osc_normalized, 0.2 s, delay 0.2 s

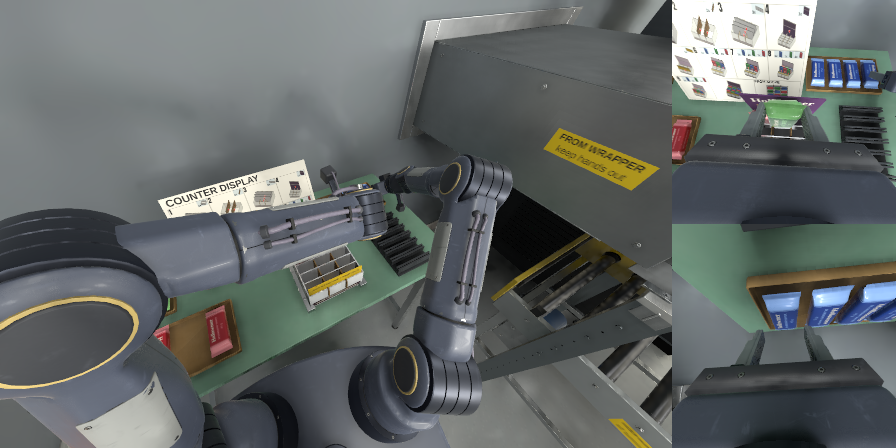R 692 -374 932, 69 14 -71, -20 98 0, 57. L 429 -95 1115, 69 18 -71, 19 -98 -6, 49. Base. Camera 48 -23 1533, 63 -18 -75, -27 -96 0

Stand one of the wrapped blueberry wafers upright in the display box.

[0.000, 0.000, 0.000, 0.000, 0.000, 0.000, -0.04, 0.069, 0.016, -0.117, 0.000, 0.001, 0.007, 0.28, 0.000, 0.000, 0.000]
